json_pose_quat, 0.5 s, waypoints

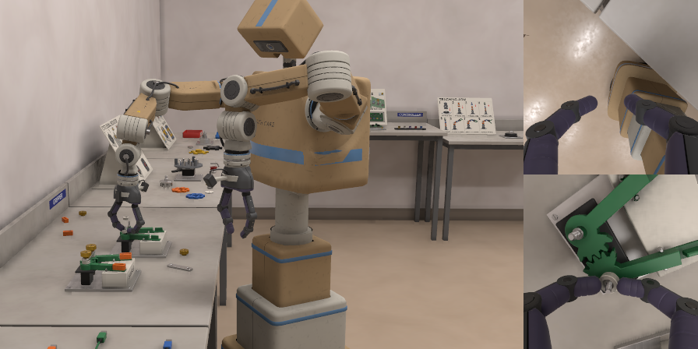R 455 -171 62, 4 -8 -100, -50 86 -9, 14, tips 0 -17 129, 0 13 130. L 350 341 190, -1 0 -100, 27 -96 0, 27, tips 0 22 146, 0 -22 146. Base. Camera 982 1628 602, -47 -86 -20, -88 47 1
{"right": {"position": [0.455, -0.171, 0.062], "rotation": [0.009, -0.257, 0.965, -0.043], "gripper": 0.014, "thumb": [0.000, -0.017, 0.129], "index": [0.000, 0.013, 0.130]}, "left": {"position": [0.350, 0.341, 0.190], "rotation": [0.000, 0.991, 0.134, -0.003], "gripper": 0.027, "thumb": [0.000, 0.022, 0.146], "index": [0.000, -0.022, 0.146]}, "base": [0.000, 0.000, 0.000]}

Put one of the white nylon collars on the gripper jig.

{"right": {"position": [0.454, -0.171, 0.061], "rotation": [0.009, -0.260, 0.965, -0.041], "gripper": 0.019, "thumb": [0.000, -0.020, 0.129], "index": [0.000, 0.017, 0.130]}, "left": {"gripper": 0.028, "thumb": [0.000, 0.023, 0.146]}}
